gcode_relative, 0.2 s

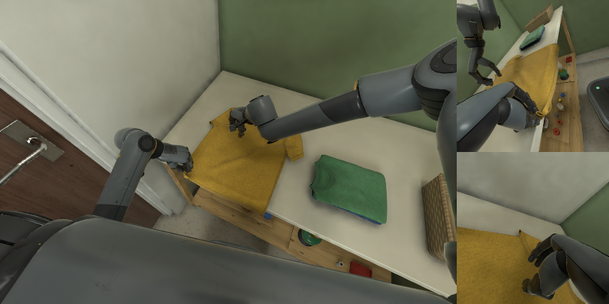R 575 68 848, -1 -1 -100, 82 58 -1, 34, tips 17 22 124, 26 72 125, 6 72 124, -15 72 121. L 384 241 804, 0 0 -100, -43 90 0, 0, tips 17 -43 124, 25 -60 124, 6 -55 127, -13 -51 121. Base. Head 11 57. Camera 119 13 1401, 53 11 -84, 20 -98 0

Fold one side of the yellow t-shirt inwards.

T1 G91 G1 X29.0 Y16.0 Z-5.5 A0.0 B0.0 C0.0 S34.4
